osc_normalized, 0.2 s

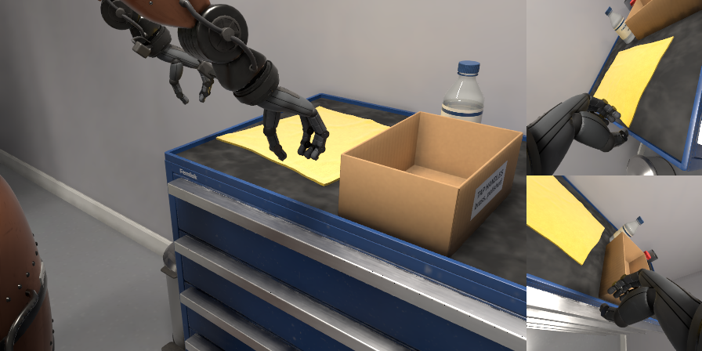R 582 72 1005, 4 2 -100, 95 32 4, 22, tips 14 26 102, 18 59 104, 3 63 104, -10 66 102. L 416 385 1001, 4 2 -100, -95 -32 -4, 22, tips 13 -26 102, 18 -59 104, 3 -63 104, -10 -67 102. Camera 502 -615 1293, 5 90 -43, 100 -6 -2

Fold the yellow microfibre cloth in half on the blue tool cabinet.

[0.115, 0.243, -0.055, -0.001, -0.018, 0.141, 0.02, -0.002, -0.037, 0.001, 0.000, 0.022, 0.002, 0.000, 0.000, 0.000, 0.000, 0.000, 0.000, 0.114, 0.068, -0.043, 0.013, -0.015, 0.156, 0.02, 0.001, 0.037, 0.001, 0.000, -0.022, 0.002, 0.000, 0.000, 0.000, 0.000, 0.000, 0.000]
